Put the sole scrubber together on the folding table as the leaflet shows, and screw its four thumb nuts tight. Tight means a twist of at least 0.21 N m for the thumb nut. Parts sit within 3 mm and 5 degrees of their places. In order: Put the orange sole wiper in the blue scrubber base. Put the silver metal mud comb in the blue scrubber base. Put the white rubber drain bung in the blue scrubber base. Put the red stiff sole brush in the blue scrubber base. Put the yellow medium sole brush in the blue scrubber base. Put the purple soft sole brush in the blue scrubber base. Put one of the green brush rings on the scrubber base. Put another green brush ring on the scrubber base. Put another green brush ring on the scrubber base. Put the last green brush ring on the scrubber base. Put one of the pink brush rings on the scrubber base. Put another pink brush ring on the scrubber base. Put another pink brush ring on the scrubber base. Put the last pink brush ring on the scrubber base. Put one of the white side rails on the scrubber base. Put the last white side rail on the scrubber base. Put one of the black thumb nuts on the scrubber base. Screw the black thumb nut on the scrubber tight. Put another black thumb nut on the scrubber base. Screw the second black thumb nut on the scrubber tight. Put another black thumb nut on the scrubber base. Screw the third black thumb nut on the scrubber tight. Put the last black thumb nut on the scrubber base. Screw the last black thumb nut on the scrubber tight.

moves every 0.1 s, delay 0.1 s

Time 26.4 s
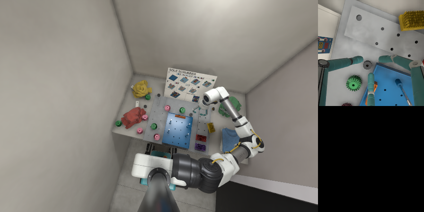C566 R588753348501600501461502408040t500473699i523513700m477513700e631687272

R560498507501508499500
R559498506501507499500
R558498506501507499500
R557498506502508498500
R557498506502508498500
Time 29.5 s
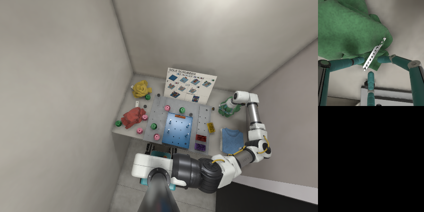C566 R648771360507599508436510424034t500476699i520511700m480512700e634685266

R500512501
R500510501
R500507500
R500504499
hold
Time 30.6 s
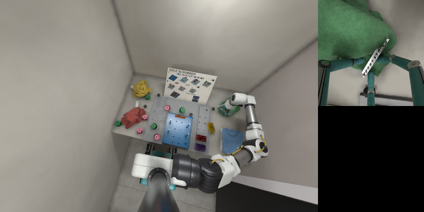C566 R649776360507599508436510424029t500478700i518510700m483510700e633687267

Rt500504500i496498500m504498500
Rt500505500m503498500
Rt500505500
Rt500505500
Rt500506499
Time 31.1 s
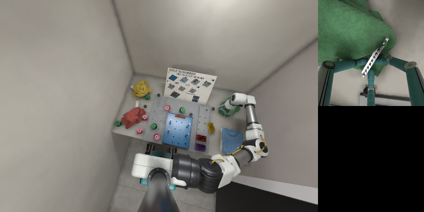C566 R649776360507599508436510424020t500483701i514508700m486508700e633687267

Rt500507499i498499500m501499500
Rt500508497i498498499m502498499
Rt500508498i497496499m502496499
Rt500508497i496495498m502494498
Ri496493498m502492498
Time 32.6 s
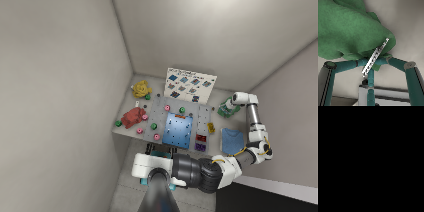C566 R647767358507599508436511424017t500485700i514507700m487507700e635683263

R495476497
R496479497
R497482497
R497485497
R498488497
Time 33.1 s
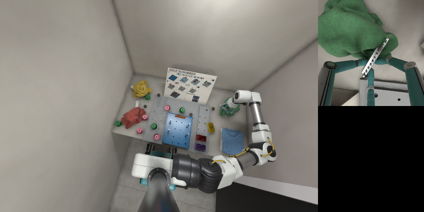C566 R646759357507599508436511424017t500485700i514507700m487507700e637680261

R498491498
hold
hold
hold
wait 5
R499499498501500502500
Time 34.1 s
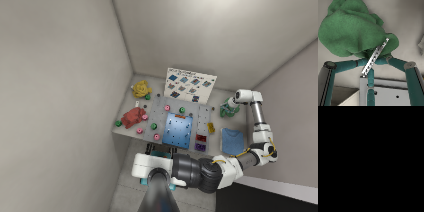C566 R645758356507599508436510424017t500485700i514507700m487507700e637680261

R499499498503500504500
R499500497505499507500
R499501498508499509500
R499502498509498511500
R500503498511498512500
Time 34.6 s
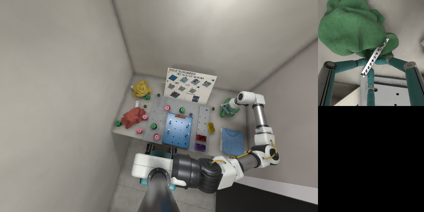C566 R645759356499599514436510424017t500485700i514507700m487507700e638680258

R501503498511498513500
R501503498512499513500
R501503498512499513500
R501503498512498513500
R497501500511498512500
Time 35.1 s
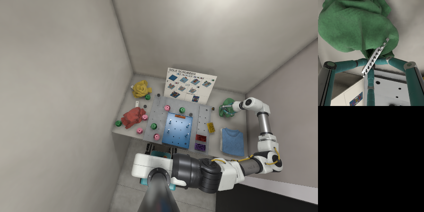C566 R644761357481594528436510424017t500485700i514507700m487507700e639680250

R494498503509499510500
R489494507506499507500
R486491509
R485490509
R487491508
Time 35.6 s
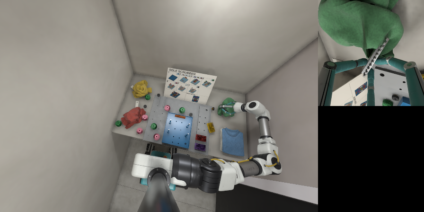C566 R640759360470588537436510424017t500485700i514507700m487507700e638682247

R489492506
R491493505
hold
hold
hold
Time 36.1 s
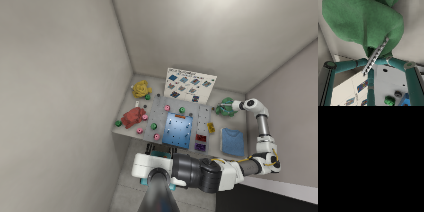C566 R637757363470588537437510423017t500485700i514507700m487507700e638683249

hold
hold
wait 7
R499494499501501500500
R500489499502502501500
R500482499504504503500
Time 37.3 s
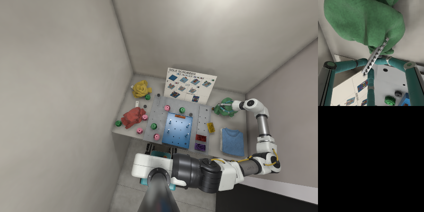C566 R637756363470587538436511424017t500485700i514507700m487507700e638682248

R500477499505505504500
R500472499505505505500
R501468499506506506500
R501467500506506506500
R502466500507507506500
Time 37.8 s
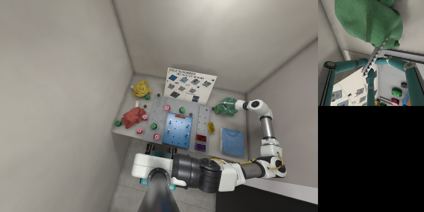C566 R638746364467582546430511430017t500485700i514507700m487507700e640678242

R501466500507506506500
R501466500507506506500
R500469500506506506500
R500472500506506505500
R500477500505505505500
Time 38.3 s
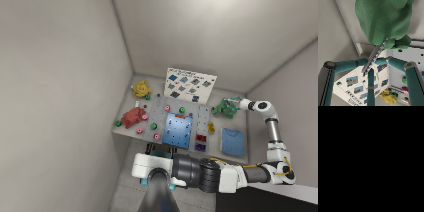C566 R638733365465575557423511437017t500485700i514507700m487507700e642672236

R500480500504504504500
R500484499503503503500
R499487499503502502500
hold
hold
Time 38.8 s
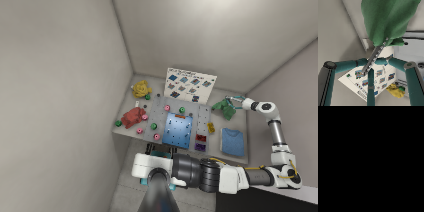C566 R638727365465571561420511441017t500485700i514507700m487507700e643668233

hold
hold
hold
hold
hold
hold
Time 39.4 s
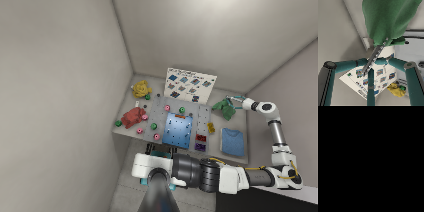C566 R638727365464570562420511441017t500485700i514507700m487507700e643668233

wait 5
R499494499501501500500
R500490500502502501500
R501484501504503502500e500499495
R501480502506503503500
R502478502507504504500
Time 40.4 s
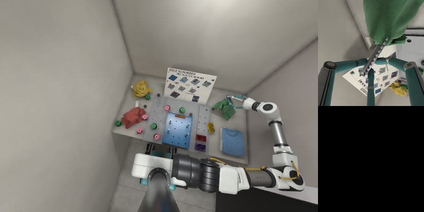C566 R639724366465567565418511444017t500485700i514507700m487507700e643666232

R503476503508505505500
R502476503508505505500
R501477502507505504500e500495492
R500480502506504503500
R500483500505503503500
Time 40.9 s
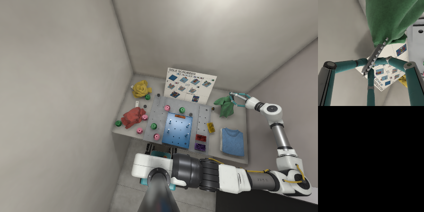C566 R640715369465558573414511450017t500485700i514507700m487507700e643662228

R499487499504503502500
R500490498503502502500
R499493498
hold
hold
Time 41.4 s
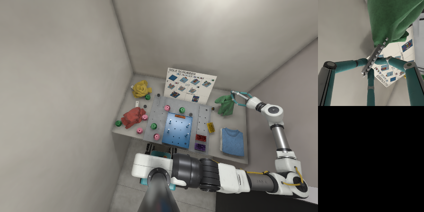C566 R640711369466555576412511453017t500485700i514507700m487507700e642665226

R498497498
hold
hold
hold
hold
hold
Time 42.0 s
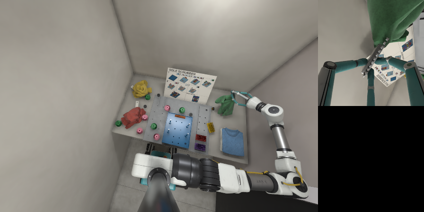C566 R640711369466554577412511453017t500485700i514507700m487507700e642665226

hold
hold
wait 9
R500498498500502502500
R502499499500505504500
R505500499499508507500
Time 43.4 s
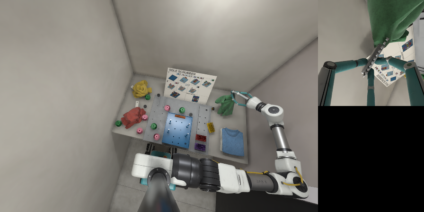C566 R641711369466554577412510454017t500485700i514507700m487507700e642665226

R506500500498511509500
R508499500498513511500
R508500500497514512500
R509500500497515513500
R510500500497516514500
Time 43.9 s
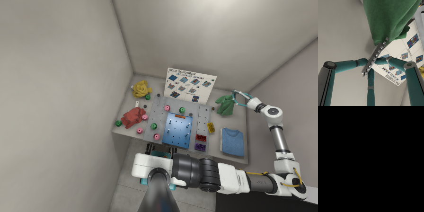C566 R644712370471552580405496468017t500485700i514507700m487507700e642666225

R510500500498516514500
R509500500498516514500
R509501499497516514500
R509501500497516514500
R509500500497516514500
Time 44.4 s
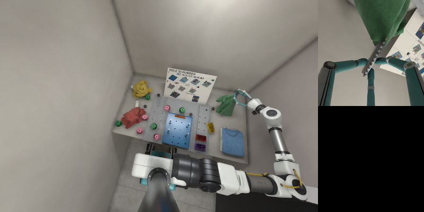C566 R649713371479550584403476490017t500485700i514507700m487507700e642666223

R510500500497516514500
R510499500497516514500
R510499500497516514500
R509500500497516514500
R509500501497516514500
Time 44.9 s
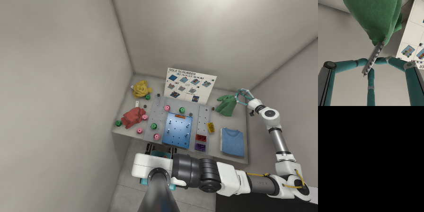C566 R654714372488550586411457513017t500485700i514507700m488507700e642663223

R509500500497516514500
R509498500498516513500
R508499499498515513500
R507499499498513511500
R506499499498511510500
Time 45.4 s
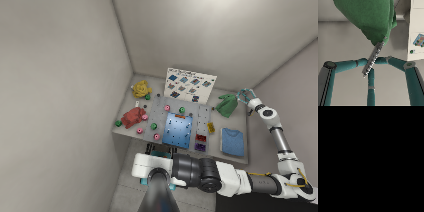C566 R659715373497552586425442532017t500485701i514506700m488507700e643659225

R505498499498509508500
R503498498498507507500
R502497498499505505500
R500497498499503503500
hold
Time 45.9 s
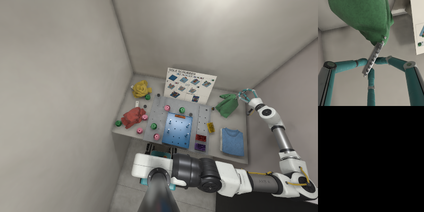C566 R662715374501553585436435541017t500485701i514506700m488508700e643657226

hold
hold
hold
hold
hold
R496496497
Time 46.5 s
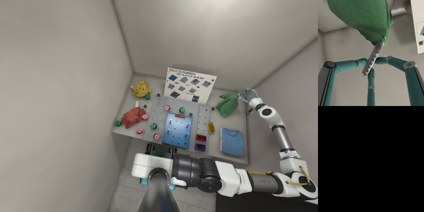C566 R662715374501554584437435542017t500485701i514506700m488508700e643657226

R496495497
hold
R496496497
hold
hold
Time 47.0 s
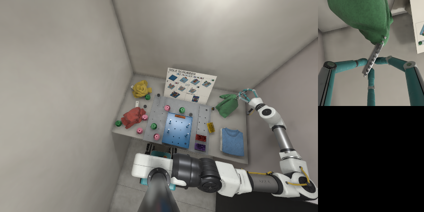C566 R661715373501554584437435542017t500485701i514506700m488508700e643657226

hold
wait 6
R497497497501499497500t500507499i499502500m498500499
R496499496501497494500t500510497i498504499m497500498
R496500496501495490500t500514496i497504499m496500498
R496502496501493488500t500516494m495497498
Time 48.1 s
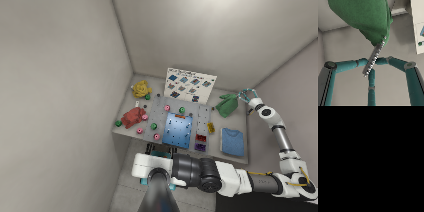C566 R661715373501553585434437541018t500487700i513511700m487510699e643658225

R496503496502491485500t500515494i498496498m496493499
R496504495502490483500i500490499m498489501
R496504495503490481500
R495504494503489481500
R495504494503489481500t500498501i502491500m504495500
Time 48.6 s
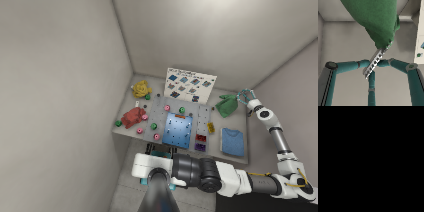C566 R661718372502551586419451531018t500490699i512513699m485511700e643660224

R495504494502489481500t500498502i503487500m505493499
R495504494502489481500i503486499m506491498
R496505495503489481500t500506499i501488498m504491497
R496505495503489481500t500513496i498494498m500492498
R497505495503489481500t500518494i495501498m497493498
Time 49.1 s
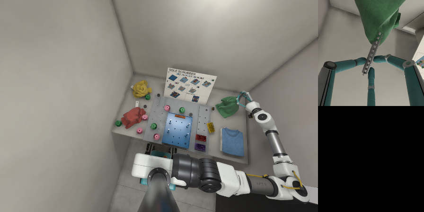C566 R660720371502548588405474516018t500482702i517502700m490507699e641667221

R497504495502489481500
R497505496502490481500
R498504496502490482500
R498504496502491484500
R498502496502492486500
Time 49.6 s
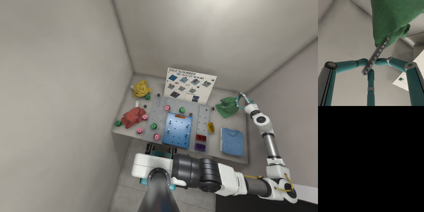C566 R660723370500544590400502499017t500486701i513509699m486508699e638679218

R497502496502494488500
R498501496502495491500
R498500497501496493500
hold
hold
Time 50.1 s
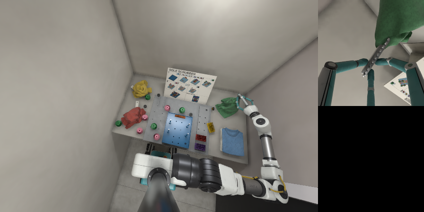C566 R660724369499542591402516491017t500486701i513509699m486508699e636685217

hold
hold
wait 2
R499499499
hold
hold
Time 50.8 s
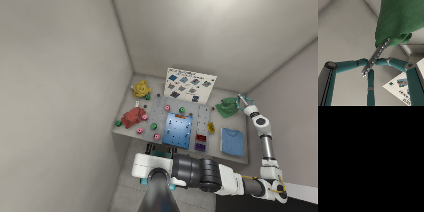C566 R660725369499543590402517491017t500486701i513509699m486508699e636685217

R499498499
hold
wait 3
R491448512
R482398526
R476382532
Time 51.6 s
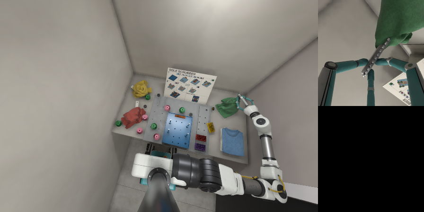C566 R660718371499542591402517491017t500486701i513509699m486508699e639675219

R477419523
R486461510
hold
hold
hold
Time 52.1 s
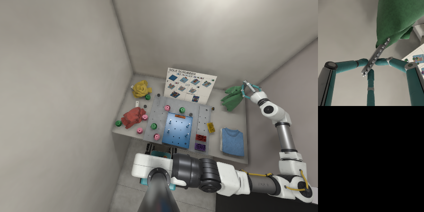C566 R655693378499543590402517491017t500487701i513509699m486507699e643661224

hold
R497498498
hold
hold
R496498498
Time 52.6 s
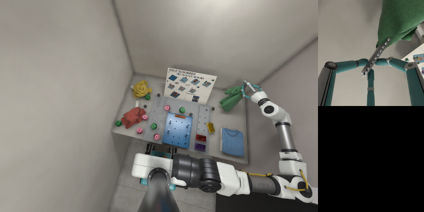C566 R655693378499543590402517491017t500487701i513509699m486507699e643661224

hold
R497497497
hold
hold
hold
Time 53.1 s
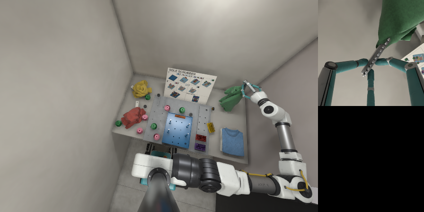C566 R654693378499543591402517491017t500487701i513509699m486507699e643662223

hold
hold
hold
hold
hold
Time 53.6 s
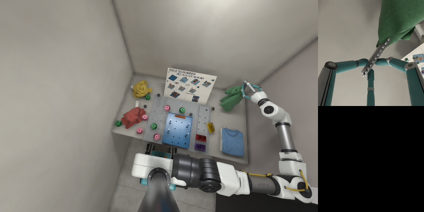C566 R654693378499543590402517491017t500487701i513509699m486507699e642662223

hold
hold
hold
hold
hold
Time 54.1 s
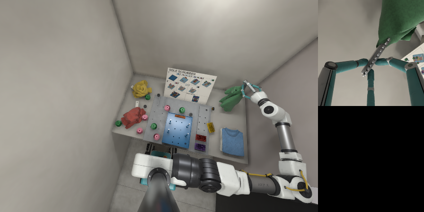C566 R654693378499543590402517491017t500487701i513509699m486507699e642662223

hold
hold
hold
hold
hold
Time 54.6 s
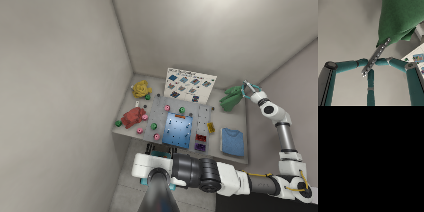C566 R654693378499543590402517491017t500487701i513509699m486507699e642662223

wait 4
R496499496498498499500
R495499493496496497500
R493500491493493495500
R491500488491491493500
R489500486489489492500
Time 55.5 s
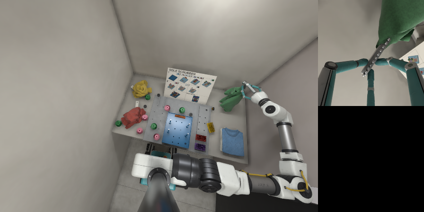C566 R653694376495548587404520483017t500487701i513509699m486507699e642661224

R488500484487487492500
R488501483486486491500
R488502483486486491500
R488502483486486491500
R487503483486486491500
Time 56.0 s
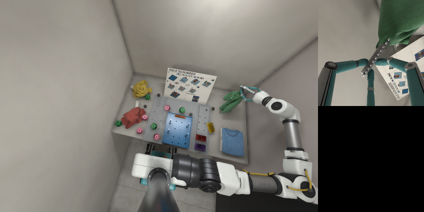C566 R648696369487564575411526462017t500487701i513509699m486507699e643657226

R487502483486485491500
R488502484486485491500
R489502484486485490500
R490502484486486490500
R492502483486486490500
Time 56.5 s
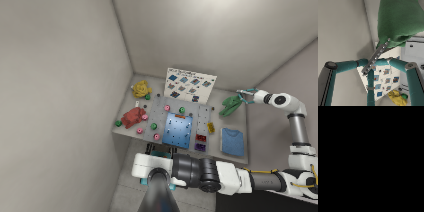C566 R644699361482579558425528440017t500487701i513509699m486507699e644649231

R494501483485486491500
R495502483485486491500
R496502484485486491500
R497502484486486491500
R497501484486486491500
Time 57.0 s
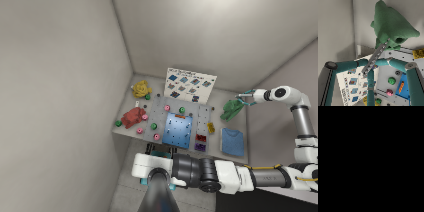C566 R643701354484591537442522422017t500487701i513509699m486507699e643638237

R498501484486486490500
R498501484486486490500
R499501484486485490500
R499502484486486491500e495483520
R499501484487487491500
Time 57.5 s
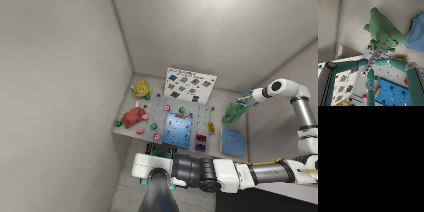C566 R644703346491598516461512409017t500487701i513509699m486507699e641628245

R498501486488488492500
R498500487490490493500
R497500489491492494500
R498500491493494495500
R498500494495495497500
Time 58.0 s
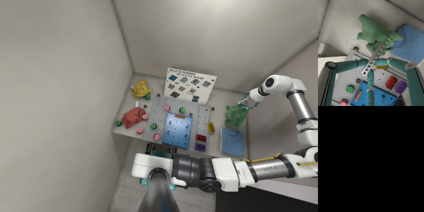C566 R644704341498600503474502403017t500487701i513509699m486507699e640624249

R498500496497497498500
hold
hold
hold
hold
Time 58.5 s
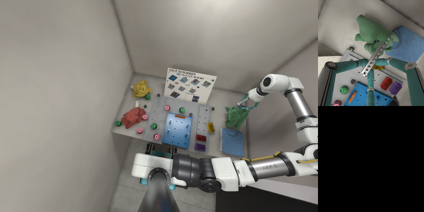C566 R644705340500600499477499403017t500487701i513509699m486507699e639623251

hold
R499497500
hold
R499498500
hold
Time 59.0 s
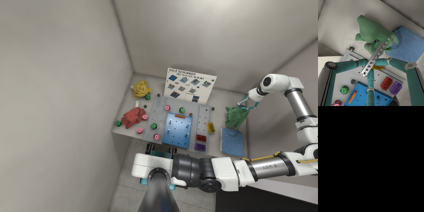C566 R644705340500600499477499403017t500487701i513509699m486507699e639623251

R499498499
hold
hold
hold
hold
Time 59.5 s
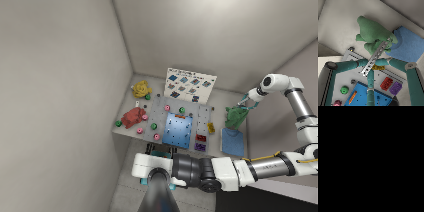C566 R645705340500600499477499403017t500487701i513509699m486507699e639623251

hold
hold
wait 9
R500498503500500498500
R501499509499501496500
R502500516498502493500
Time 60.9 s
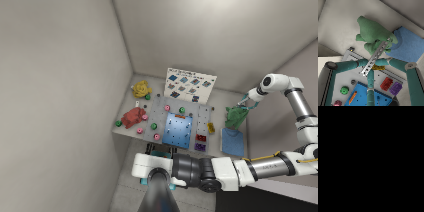C566 R645705341501600499477499403017t500487701i513509699m486507699e638622253

R503501521497503491500
R505502524496504489500
R507501527496505487500
R507501529496505487500
R507501531496505486500
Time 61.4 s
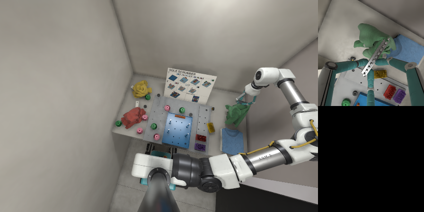C566 R648706349514599493472497404017t500487701i513509699m486507699e633616264

R506502531496505486500
R506502531496505486500
R506502532497505486500
R507502531497505486500e473511547
R506502529497504487500
